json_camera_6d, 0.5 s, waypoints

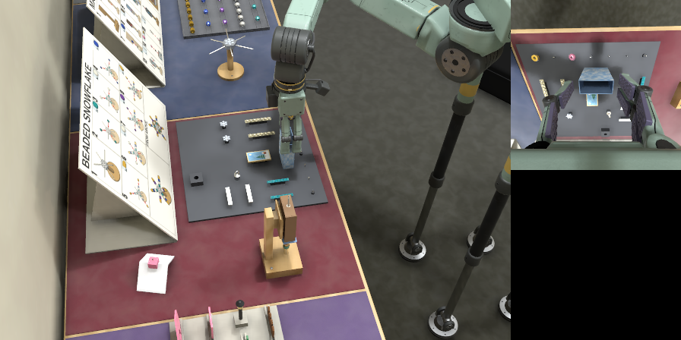R 71 -81 1428, 1 66 75, 15 74 -65, 74. Base. Camera 1110, 0 -66 -75
{"arm": {"position": [0.071, -0.081, 1.428], "rotation": [0.989, -0.117, 0.094, 0.150, 0.743, -0.653], "gripper": 0.074}, "base": [0.000, 0.000, 0.000]}

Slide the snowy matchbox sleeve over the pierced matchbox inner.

{"arm": {"position": [0.071, -0.081, 1.428], "rotation": [0.989, -0.116, 0.095, 0.150, 0.748, -0.646], "gripper": 0.051}, "base": [0.000, 0.000, 0.000]}
